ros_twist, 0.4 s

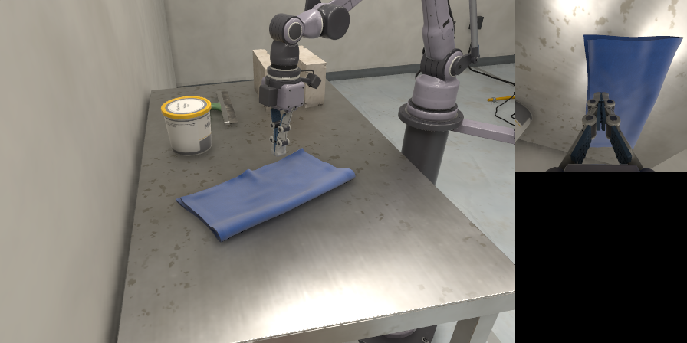R 487 -195 62, 8 -2 -100, 30 95 0, 0. Camera 1103 192 460, -69 -50 -53, -57 82 -3

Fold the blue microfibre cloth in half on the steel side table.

twist: {linear: {x: -0.117, y: 0.066, z: -0.058}, angular: {x: 0.04, y: 0.14, z: 0.00}}
gripper: {position: 0.000}
